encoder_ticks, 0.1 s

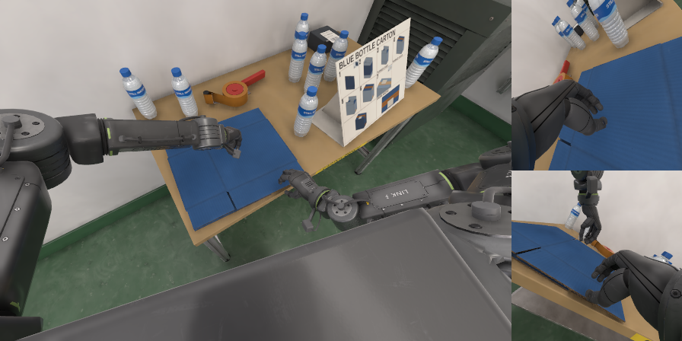R joints 41 72 -107 132 -49 -52 120, 349 -185 62, 37 27 -89, 89 16 42, 23, tips 13 24 104, 18 58 105, 3 60 105, -10 61 102, -23 63 92. L joints 84 11 -117 87 48 -37 63, 520 -71 76, -1 1 -100, -76 65 1, 13, tips 13 -27 103, 18 -52 104, 3 -54 105, -10 -56 102, -23 -58 92. Torso joints 720. Base. Head -17 60. Camera 117 -22 633, 48 -15 -87, -29 -96 0
2514,2868,834,3549,1494,1456,3412,23,13,24,104,18,58,105,3,60,105,-10,61,102,-23,63,92,3003,2179,718,3037,2593,1622,2760,13,13,-27,103,18,-52,104,3,-54,105,-10,-56,102,-23,-58,92,720,0,0,2048,1854,2729

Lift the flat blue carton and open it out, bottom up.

2514,2866,834,3548,1495,1456,3413,30,12,18,104,18,60,105,3,60,105,-10,61,102,-23,62,92,2962,2151,716,2985,2582,1667,2716,16,12,-23,104,18,-55,105,3,-55,105,-10,-56,102,-23,-58,92,719,0,0,2048,1856,2729
